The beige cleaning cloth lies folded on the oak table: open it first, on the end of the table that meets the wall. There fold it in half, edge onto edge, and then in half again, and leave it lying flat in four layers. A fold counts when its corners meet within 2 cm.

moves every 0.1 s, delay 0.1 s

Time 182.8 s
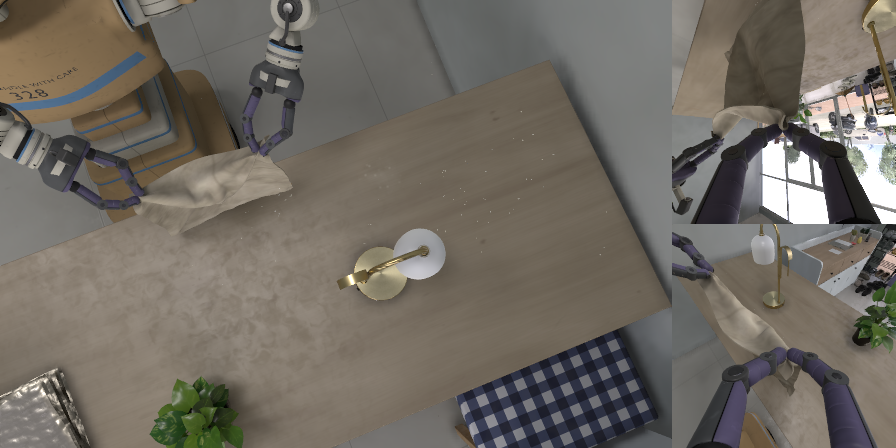C580 R412717298573561471464500407000t500495647i500511647e303674321 L467717320471556422593499464000t500507647i500490648e479712415

hold
hold
hold
hold
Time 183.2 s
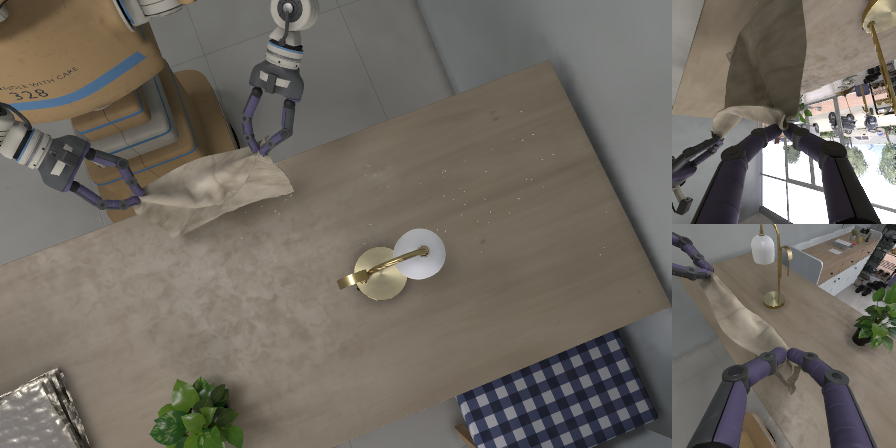C580 R412717298573561471464500407000t500495647i500511647e303674321 L467717320471556422593499464000t500507647i500490648e479712415

hold
hold
hold
hold
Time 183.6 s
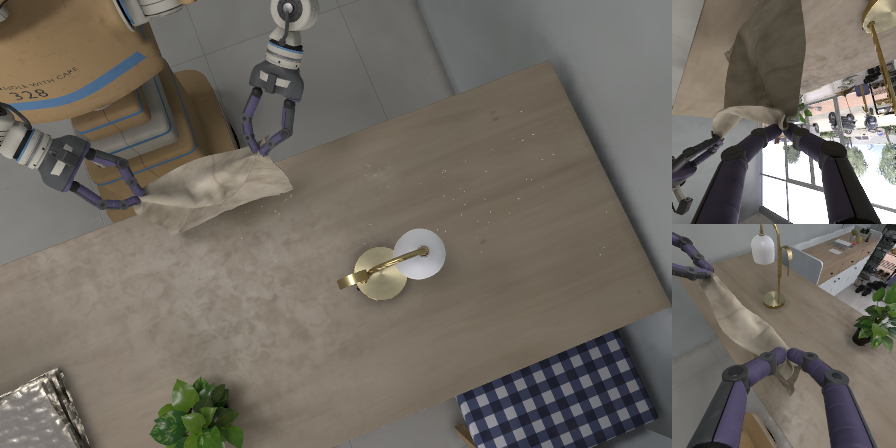C580 R412717298573561471464500407000t500495647i500511647e303674321 L467717320471556422593499464000t500507647i500490648e479712415

hold
hold
hold
hold
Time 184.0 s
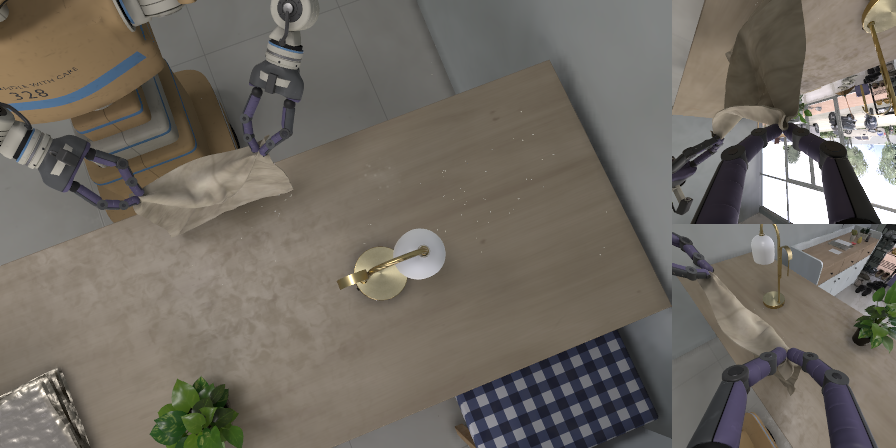C580 R412717298573561471464500407000t500495647i500511647e303674321 L467717320471556422593499464000t500507647i500490648e479712415

hold
hold
hold
hold
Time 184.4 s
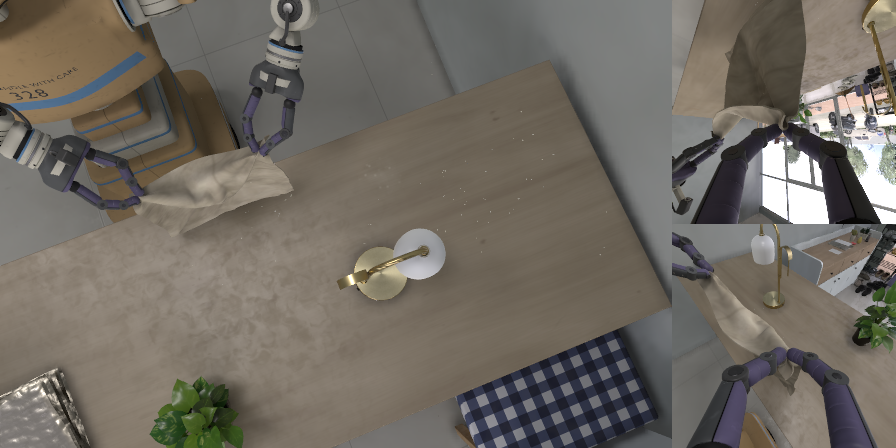C580 R412717298573561471464500407000t500495647i500511647e303674321 L467717320471556422593499464000t500507647i500490648e479712415

hold
hold
hold
hold
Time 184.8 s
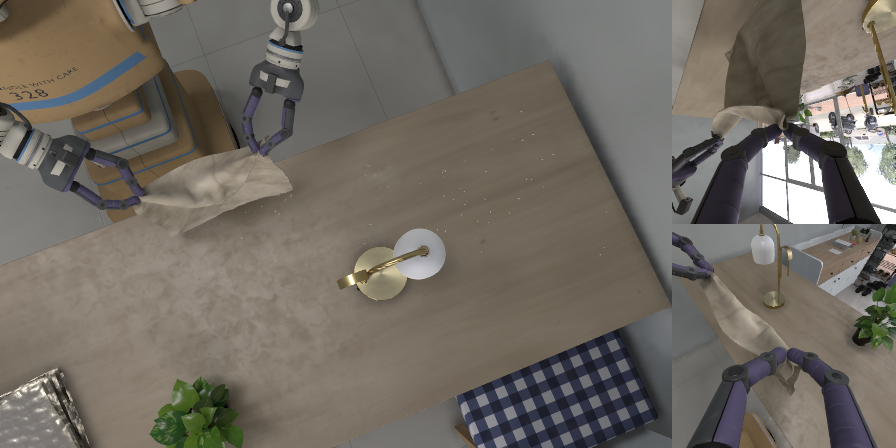C580 R412717298573561471464500407000t500495647i500511647e303674321 L467717320471556422593499464000t500507647i500490648e479712415

hold
hold
R495506505501500501500 L496508506501500499500
R492514509 L494517511502500499500
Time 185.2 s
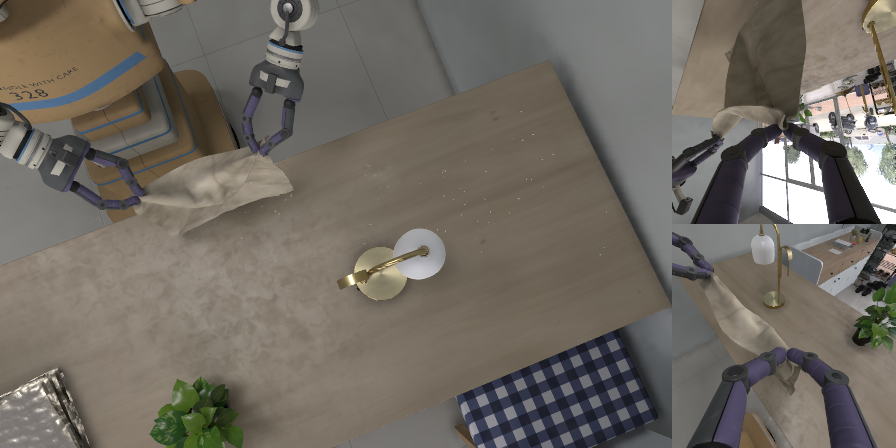C580 R411718299573562471464500407000t500495647i500511647e303674320 L467719320471556423593498464000t500507647i500490648e479712416

R492518511501500502500 L493521513502500499500
R493518510501501502500 L494522511502500499500t500489495i500515494
R494519504501500503500 L497523505503500499500t500490496i500513495
R497520496502500503500 L500523498504501499500
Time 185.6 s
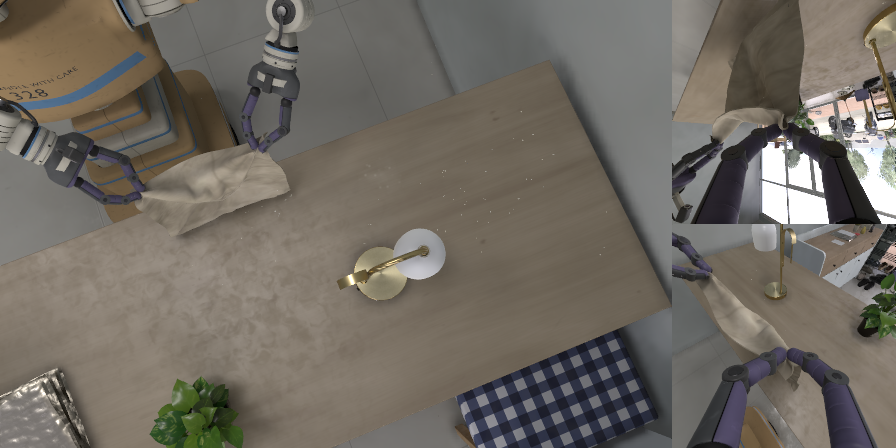C580 R409726302571564472463500407000t500495647i500511647e303675319 L465728324472559424593498465000t500507647i500490648e480718421

R501521485502500503500 L504523486504501499500
R505522476 L507521476504500499500
R508522470 L510520470503500499500t500490495i500514494
R510522467 L511519468502500499500t500488495i500516493
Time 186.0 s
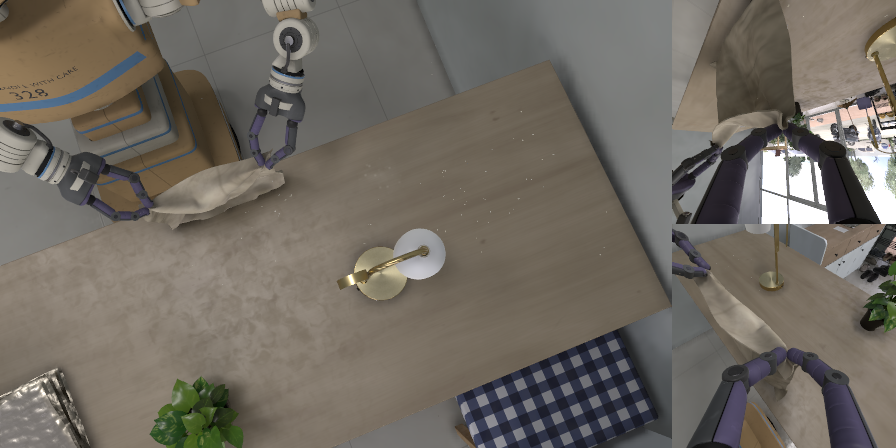C580 R411736293569567473463501407000t500495647i500511647e307681314 L468738316472564428593499463000t500507648i500490648e481717414

R511525465499500498500 L512522466501500499500t500487494i500518492
R511528464498500496500i500491497 L513526465501499499500t500486493i500520491e499496473
R511529465498500495500t500506497i500490496 L513527465t500484492i500522489e498498472
R511529466498500495500t500507497i500489496 L513527466t500483491i500524488
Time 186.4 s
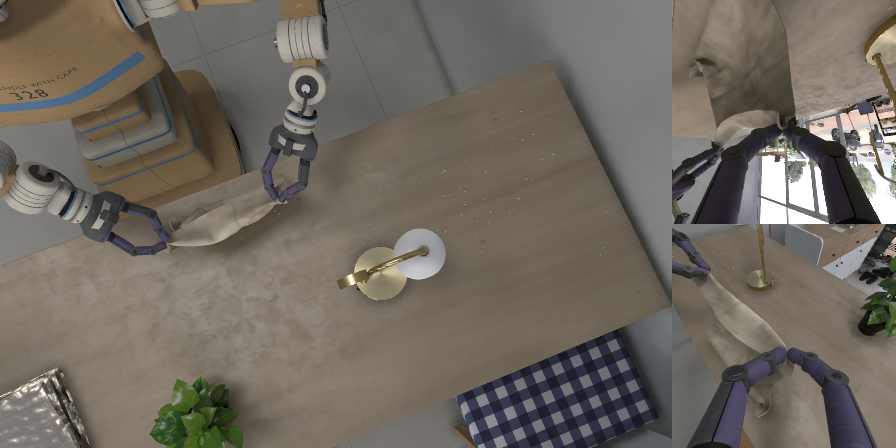C580 R417748278572564472463501407000t500495647i500511647e311691306 L474749301473566430593500463000t500506648i500490648e480716403

R511529468497500495500t500508496i500488495 L513528467
R511528469497500494500i500487495 L512526469498499500500
R510527470497500493500t500509496i500486494 L511525470497499500500
R509527470497501493500 L511525471497499500500
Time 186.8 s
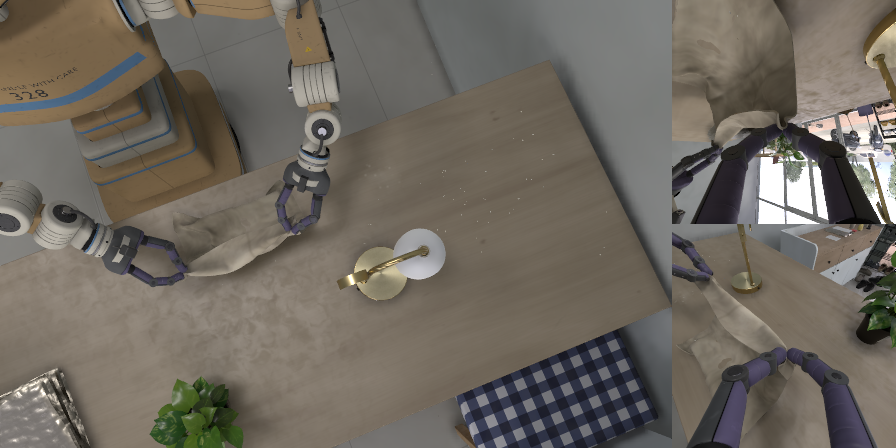C580 R422760264576558471464500407000t500495647i500511647e315704300 L480762287472565429593499463000t500506647i500490648e479719391

R510526471497501493500 L510524471497500500500
R509524473497500493500 L510523473497500500500
R505515483 L506514483
L501503494498499500500
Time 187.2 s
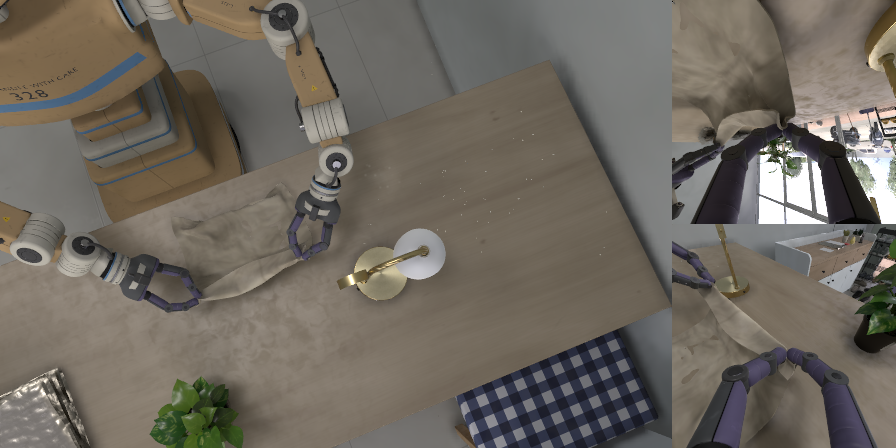C580 R426771253580551469464500407000t500495647i500511647e319718298 L484772276472563427593499463000t500506647i500490648e476724379

Rt500508496i500488495 Lt500485493i500521490
Rt500505498i500491497 Lt500489495i500515494
R498499500500500499500i500492497 Lt500491496i500513495
hold
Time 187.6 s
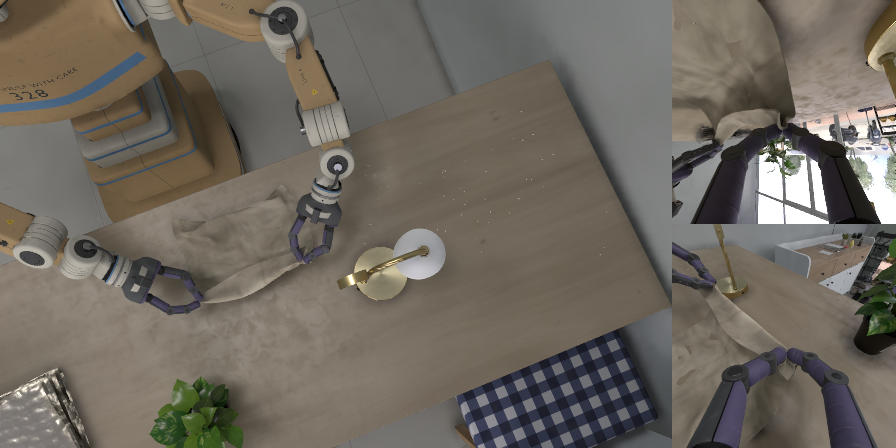C580 R426770253580550468463500407000t500495647i500511647e319718298 L484771276472562426593499464000t500507648i500490648e476724380

hold
hold
hold
hold
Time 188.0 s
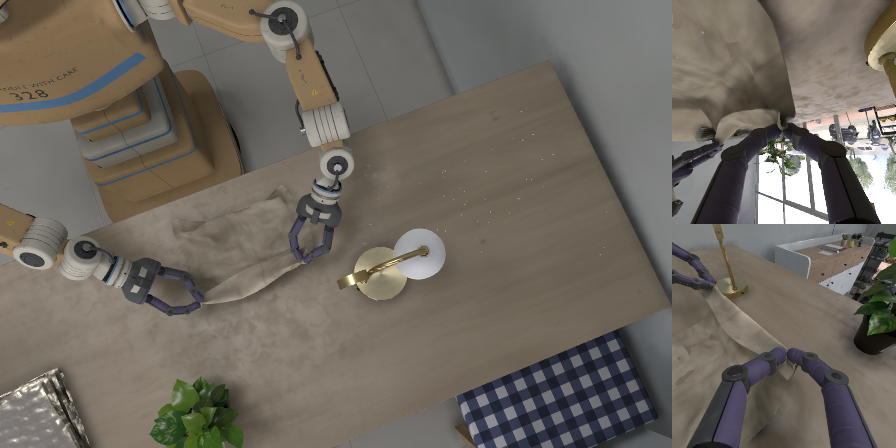C580 R426770253581550468463500407000t500495647i500511647e319718298 L484771276472562426593499464000t500507648i500490648e476724380

hold
hold
hold
hold
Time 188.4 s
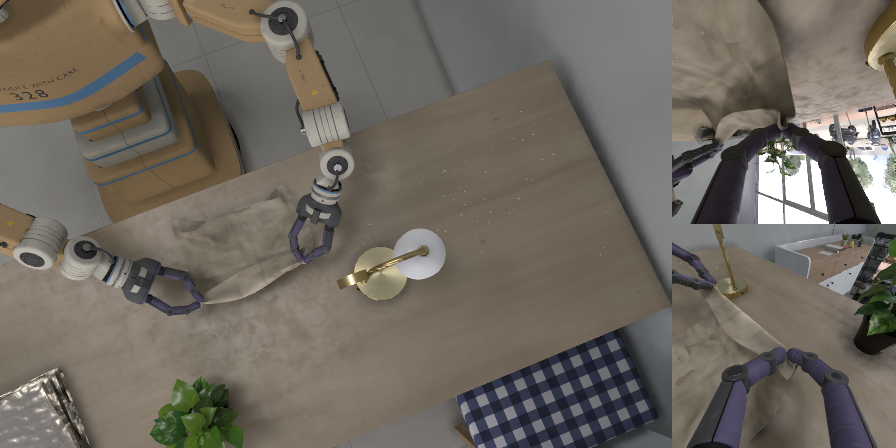C580 R426770253581550468463500407000t500495647i500511647e319718298 L484771276472562426593499464000t500507648i500490648e476724380

hold
hold
hold
hold
